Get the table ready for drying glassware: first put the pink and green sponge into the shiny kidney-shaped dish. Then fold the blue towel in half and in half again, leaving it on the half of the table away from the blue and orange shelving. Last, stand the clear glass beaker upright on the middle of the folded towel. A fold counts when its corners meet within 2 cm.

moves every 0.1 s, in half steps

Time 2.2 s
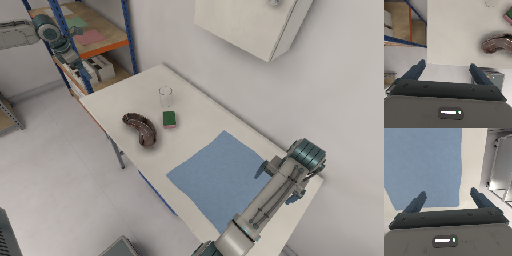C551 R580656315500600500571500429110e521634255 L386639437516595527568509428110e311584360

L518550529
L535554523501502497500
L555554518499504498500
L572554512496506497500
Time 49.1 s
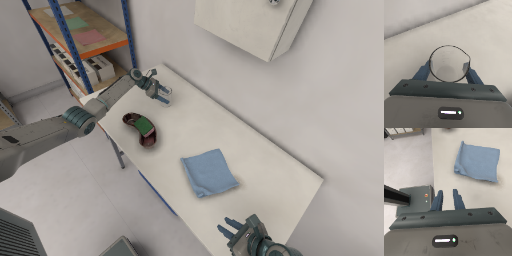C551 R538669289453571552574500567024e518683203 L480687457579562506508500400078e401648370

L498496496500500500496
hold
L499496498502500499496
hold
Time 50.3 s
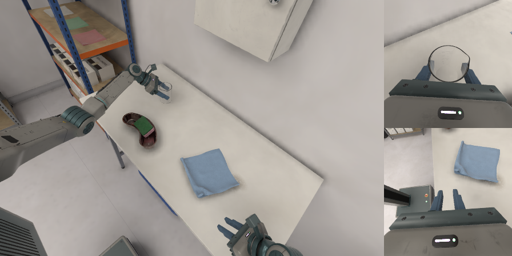C551 R538669289453571552574500567024e518683203 L479679457578562506508500400070e399648370

hold
L499488498
hold
hold
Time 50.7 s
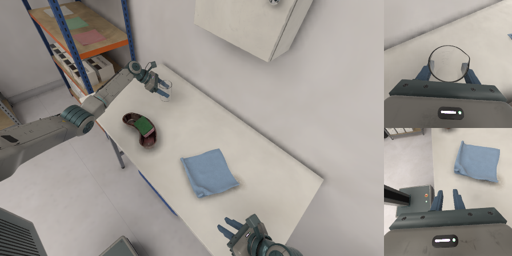C551 R538669289453571552574500567024e518683203 L480677457579562506508500400070e399647371

L517494461502506499500
L537494424502514499500
L555494389500520500500
L562492379500524500500
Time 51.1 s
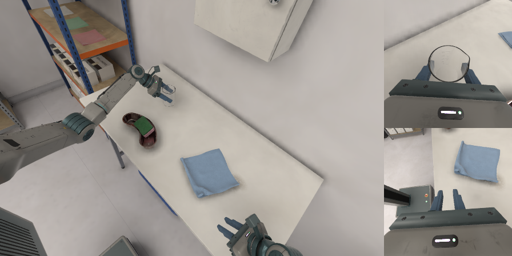C551 R538669289453571552574500567024e518683203 L486677445579562500500500400070e399653367

L564492374500526500500
L564492374500526500500
L563494372500526500500
L561492373499526498500
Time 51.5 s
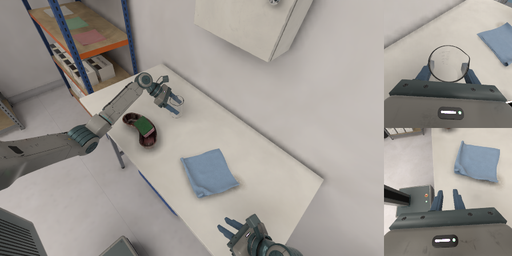C551 R538669289453571552574500567024e518683203 L498676423578562488485501401070e403662358

L561494373499526498500
L564492374500526500500
L564492374500526500500
L562492375500526500500
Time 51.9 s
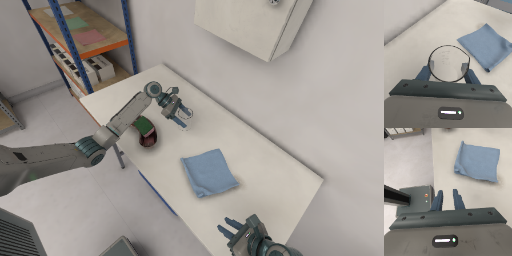C551 R538669289453571552574500567024e518683203 L509675401575562476470501405070e411668349

L561494373498526501500
L562494375500526500500
L562492375500526500500
L560492376499526498500
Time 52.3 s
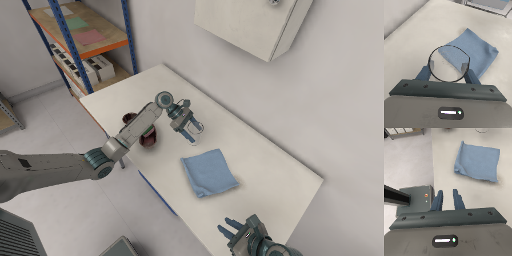C551 R538669289453571552574500567024e518683203 L520675379570562465455501411070e421672339

L560492376500526500500
L558494376500526500500
L558494376500524500500
L554498383500524500500
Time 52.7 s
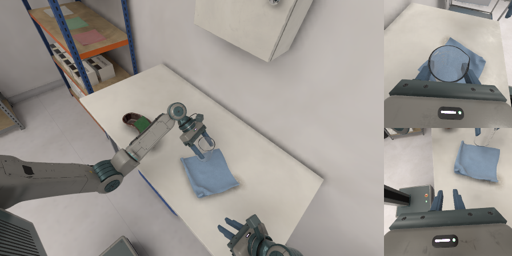C551 R538669289453571552574500567024e518683203 L531674358564562455442500418070e432672327

R497498499 L544516403500520500500
L531536430500514500500
L515548462
L506546484499504498500
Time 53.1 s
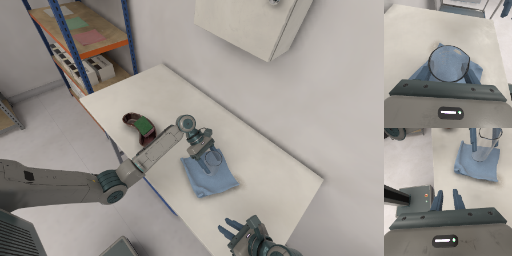C551 R538669289453571553574500567024e518683203 L537681346560562450436500423070e438672317

L499538498
L496532502
L496520500
L496508500
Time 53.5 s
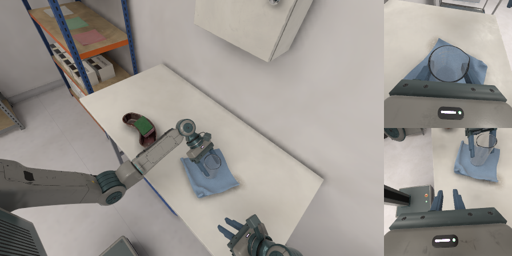C551 R538669289453571553574500567024e518683203 L537686346560561449435500424070e437674317

hold
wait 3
L495496503
hold
hold
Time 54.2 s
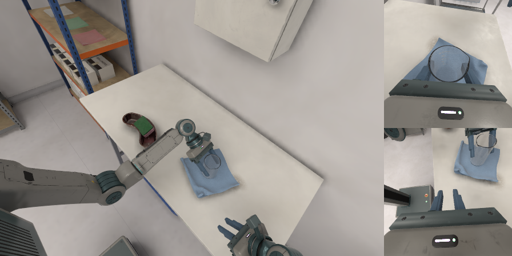C551 R538669289453571553574500567024e518683203 L537686347560562449435501424070e437674317

hold
hold
L497498499500500500539
hold
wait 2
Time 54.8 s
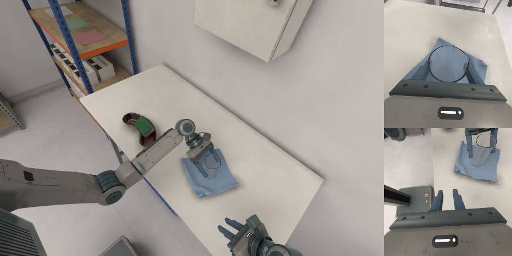C551 R538669289453571553574500567024e518683203 L537686347560562449435500424093e437674317

hold
hold
L490490507
L474474519
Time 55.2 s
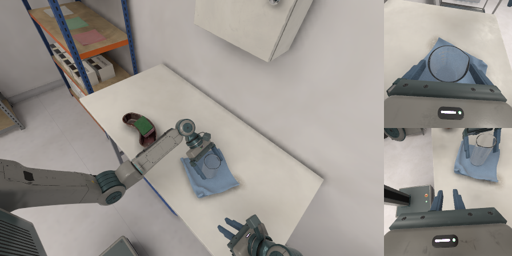C551 R538669289453571553574500567024e518683203 L537686347560562449435500424109e437674317

L458456533
L448444543
L443436547
L439432549
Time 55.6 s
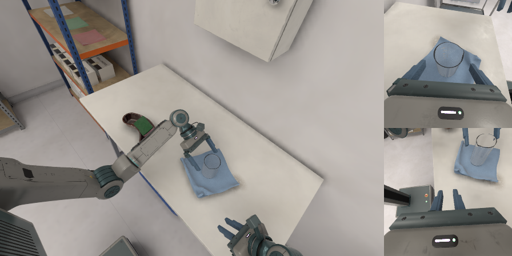C551 R538669289453571553574500567024e518683203 L529678354560562449435501424109e433674323

L439426549
L439418549
L444418545
L450428540
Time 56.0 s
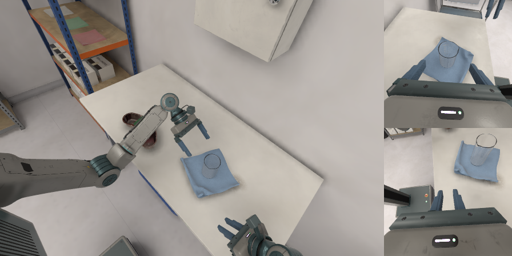C551 R538669289453571553574500567024e518683203 L519665362560562449435501424109e428671333

L465448528
L478470515
hold
hold
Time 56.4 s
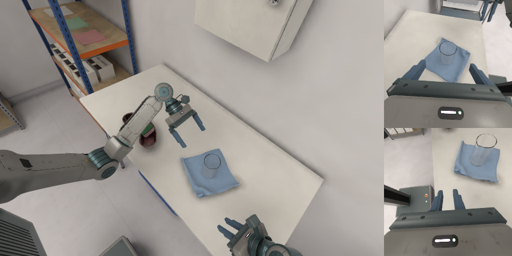C551 R538669289453571553574500567024e518683203 L514658366560562449435500424109e426669338

hold
hold
hold
hold
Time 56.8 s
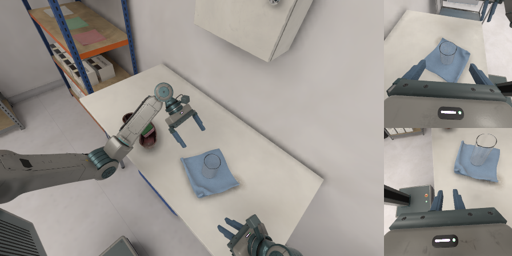C551 R538669289453571553574500567024e518683203 L514658366560562449435500424109e426669338

hold
L499498498
hold
hold
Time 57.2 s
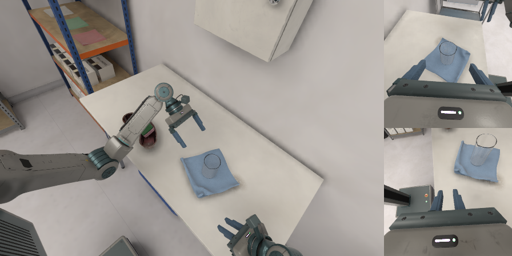C551 R538669289453571553574500567024e518683203 L514658366560562449435500424109e426669338

hold
hold
hold
hold
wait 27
done
